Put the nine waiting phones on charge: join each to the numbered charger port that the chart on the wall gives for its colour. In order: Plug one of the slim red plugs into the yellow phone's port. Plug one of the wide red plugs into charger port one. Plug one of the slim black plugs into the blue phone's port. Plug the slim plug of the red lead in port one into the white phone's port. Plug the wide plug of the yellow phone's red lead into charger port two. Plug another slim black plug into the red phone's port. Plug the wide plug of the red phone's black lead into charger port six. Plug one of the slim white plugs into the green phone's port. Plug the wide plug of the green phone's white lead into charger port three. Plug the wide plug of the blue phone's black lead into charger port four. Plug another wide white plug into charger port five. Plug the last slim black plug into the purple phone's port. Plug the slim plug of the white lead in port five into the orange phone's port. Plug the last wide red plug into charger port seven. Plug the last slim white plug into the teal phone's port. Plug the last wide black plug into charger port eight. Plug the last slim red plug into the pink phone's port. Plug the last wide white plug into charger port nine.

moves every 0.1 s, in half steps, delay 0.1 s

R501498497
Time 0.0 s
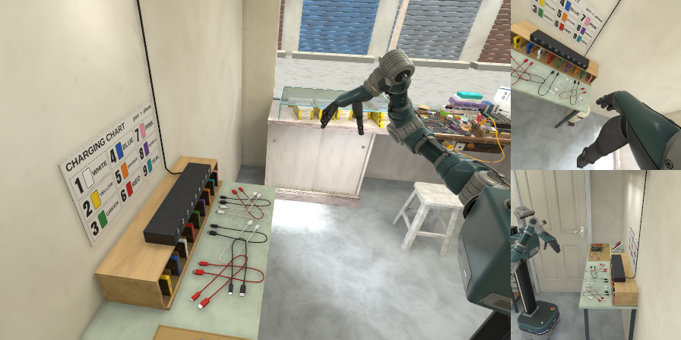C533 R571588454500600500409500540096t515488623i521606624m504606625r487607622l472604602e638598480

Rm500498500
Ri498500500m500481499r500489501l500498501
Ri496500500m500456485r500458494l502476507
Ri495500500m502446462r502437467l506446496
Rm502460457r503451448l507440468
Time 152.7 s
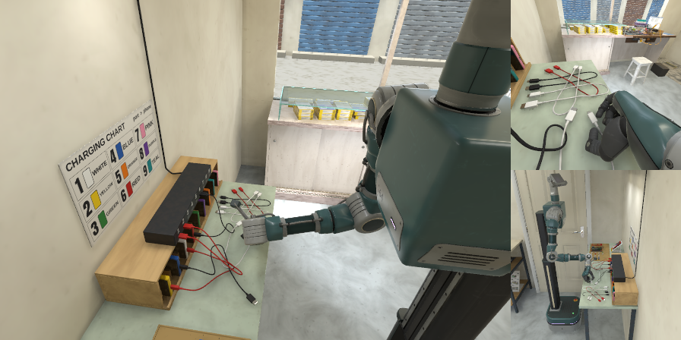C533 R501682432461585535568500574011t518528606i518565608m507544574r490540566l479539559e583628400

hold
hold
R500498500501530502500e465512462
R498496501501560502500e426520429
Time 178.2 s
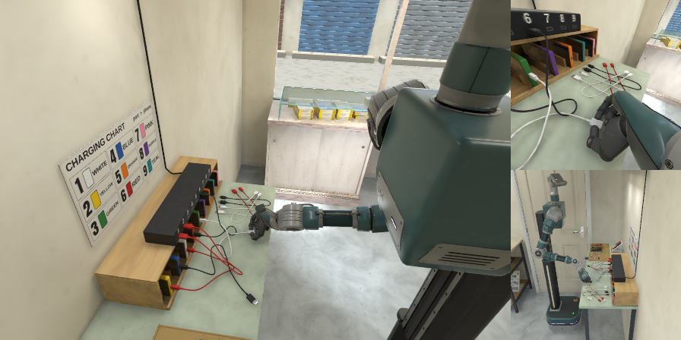C533 R501682430449586493486500599004t518533606i518560608m506544565r490541558l479541553e608622391

R510502490500522500500e495502494
R510502487500526500500e491504489
R512502486502528499500e489506483
R508502488502520499500e492506486
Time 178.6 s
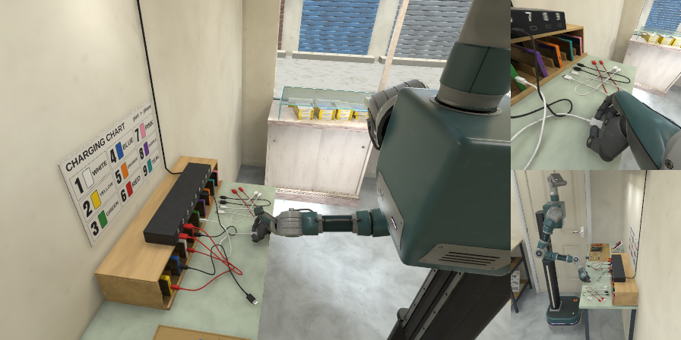C533 R504682428449586502503500600004t518533606i518560608m506544565r490542558l479541552e608623388

R503500495
hold
hold
Rt500501500i500498499
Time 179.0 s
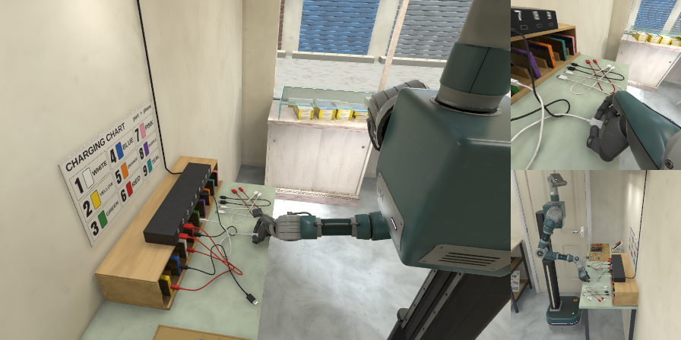C533 R504683428449586506509499600004t518533606i518560608m506544565r490542558l479541552e606623387

Rt501500500i500499500
Rt500499500i500501500
Rt500498500i500502500
Rt500497501i500502500
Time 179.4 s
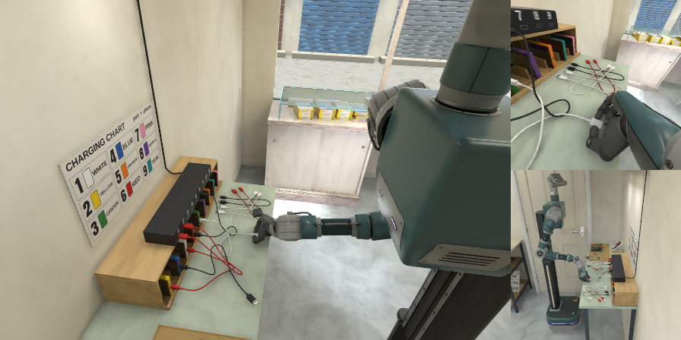C533 R504683428450586506509499600006t518532607i518561609m506544565r490542558l479541552e606623387

Rt500496501i500503500
Rt499493499i499508499m500499503r500499502l500499502
Rm500500506r500499505l501498503
Rm500500506r500499504l500499505
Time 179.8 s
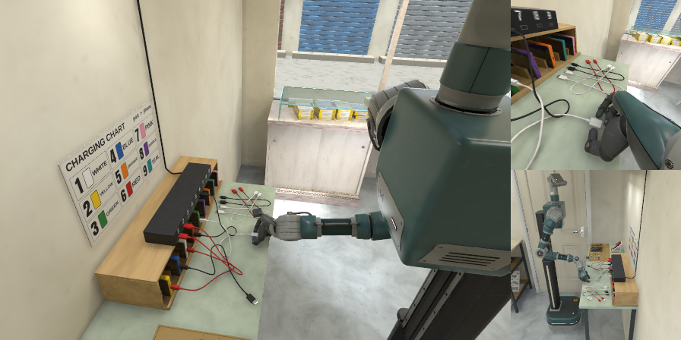C533 R504683428450586506509499600015t518526607i518567608m506544567r490542559l479540554e606623387

Rm500500505r499500504l500499504
Rt500501500m500500503l500500503
Rm500500502r500500502
Rr500500502l500500501
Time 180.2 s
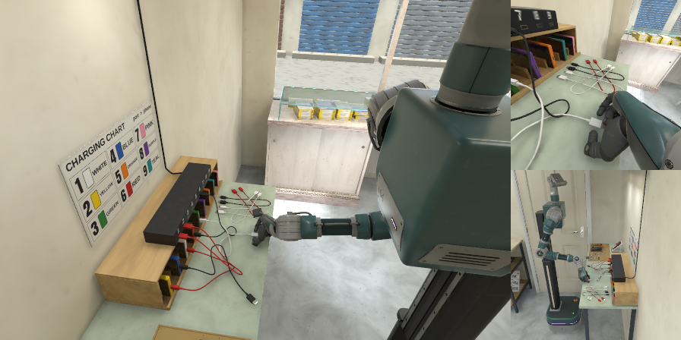C533 R504683428450586506509499600018t517524606i517570608m506544573r490541564l479539558e606623387

Rm500500501
Rr500499501
R500496497i500499500
R500490497t500503500i501497499m500500499r500500499e505496516
R502484499500496500500t500501500i500499500m500499500r500500501e510492528
R500476500500488500500t500503499i500497499m500500499r500500499e516488536
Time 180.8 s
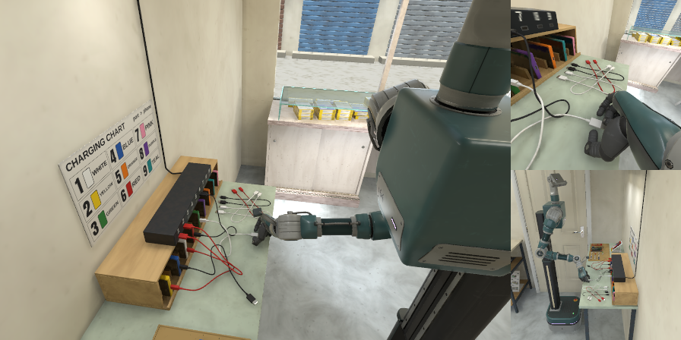C533 R504682427450586506509499600016t517525606i517569607m506544574r490540565l478539559e607623387

R500476500501480504500t500501501i500499501m500500501r500500501e527482537
R500480500503474513500t500501500i500498500m500501500r500500499e537474540
R502490503505464519500t500500501i500500501m500500501r500500501
R502492503507452525500
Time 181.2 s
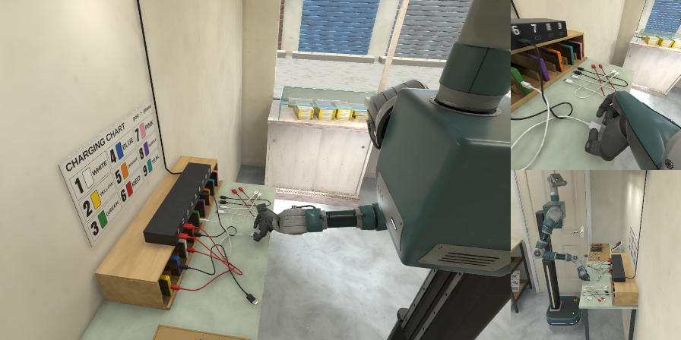C533 R504677428446584500497498600013t517527606i517567608m506544574r490540566l478539559e612620395

R502494503510444525500t500499500
R501494502514440524500
R498496501516440523500
R498496501519440521500
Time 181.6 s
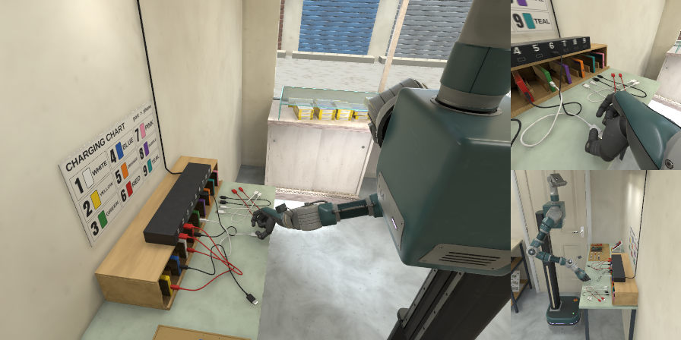C533 R504676428436575484463488592013t517527606i517567608m506543574r490540566l478539559e620612404

R500496503521440517500
R498496501522438515500
R497496502524438514500e474512518
R496494501526438510500
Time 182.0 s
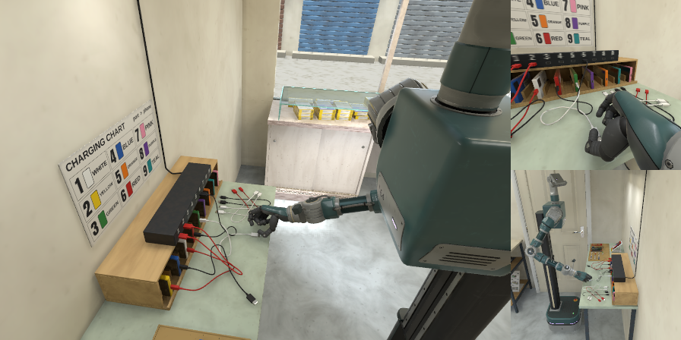C533 R504675428438571466431470566013t517527606i517567608m506543574r490540566l478539559e619612405

R496494501528438506500e466496557
R494494499528438503500
R493496501528438500500
R492496499529438498500
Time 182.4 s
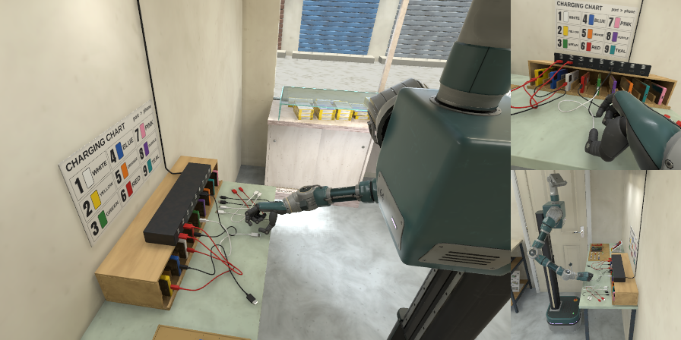C533 R504674428451575456413457524013t517527606i517567608m506543574r490540566l478539559e613612414

R493496498528438493500
R495496497527438492500
R495496497527438489500e437470572
R495496497524440486500
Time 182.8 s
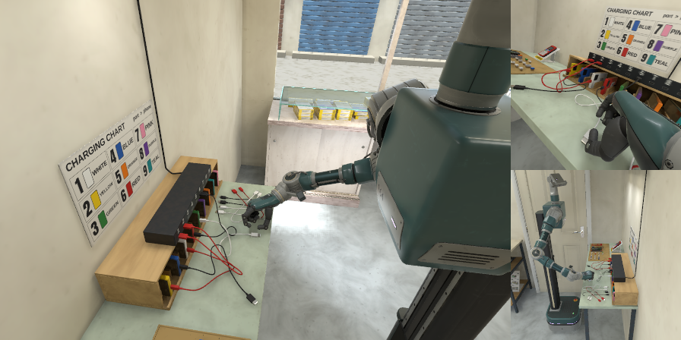C533 R503674428474585455411460476013t517527606i517567608m506543574r490540566l478539559e603606431

R493496495522440483500
R492498496519440479500
R493500495518438478500
R493502495517438476500
